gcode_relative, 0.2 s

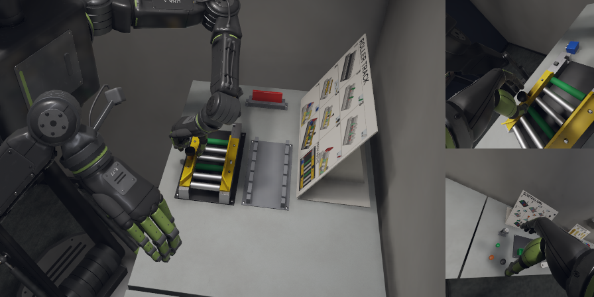R 488 -229 373, 0 0 -100, 100 0 0, 96, tips 15 -12 123, 21 106 124, 4 106 125, -13 107 122, -28 104 102. L 303 212 82, -1 0 -100, 100 -4 -1, 35, tips 14 -22 124, 24 -72 125, 6 -72 125, -10 -41 61, -21 -39 56. Base. Camera 807 -580 991, -33 64 -70, 88 47 1

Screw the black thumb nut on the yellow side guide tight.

T2 G91 G1 X-0.4 Y0.6 Z-0.1 A0.3 B0.1 C21.2 S35.5
T2 M100 (ring) 0.0 -0.1 1.0
